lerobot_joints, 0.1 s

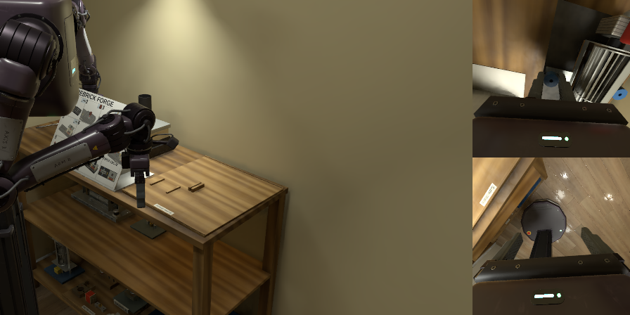R joints -22 8 -24 133 -5 -109 30, 288 -106 188, 0 0 -100, 0 -100 0, 110. L joints -16 91 -68 55 -7 36 -136, 95 754 73, 0 -1 -100, 67 74 0, 26. Torso joints 930. Base. Camera 283 -1176 776, 22 89 -41, 98 -21 6
{"right_j1.pos": -22.2, "right_j2.pos": 8.1, "right_j3.pos": -23.7, "right_j4.pos": 132.6, "right_j5.pos": -5.4, "right_j6.pos": -109.2, "right_j7.pos": 30.0, "right_grip.pos": 100, "left_j1.pos": -16.1, "left_j2.pos": 90.8, "left_j3.pos": -68.2, "left_j4.pos": 55.0, "left_j5.pos": -6.9, "left_j6.pos": 35.6, "left_j7.pos": -135.9, "left_grip.pos": 24, "t1.pos": 929.7, "forward.pos": 0.0, "left.pos": 0.0, "turn_left.pos": 0.0}

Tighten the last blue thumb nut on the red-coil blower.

{"right_j1.pos": -22.2, "right_j2.pos": 8.1, "right_j3.pos": -23.6, "right_j4.pos": 132.6, "right_j5.pos": -5.3, "right_j6.pos": -109.2, "right_j7.pos": 29.9, "right_grip.pos": 100, "left_j1.pos": -16.7, "left_j2.pos": 91.1, "left_j3.pos": -68.0, "left_j4.pos": 55.5, "left_j5.pos": -6.0, "left_j6.pos": 35.5, "left_j7.pos": -159.2, "left_grip.pos": 33, "t1.pos": 929.8, "forward.pos": -0.1, "left.pos": 0.1, "turn_left.pos": 0.0}
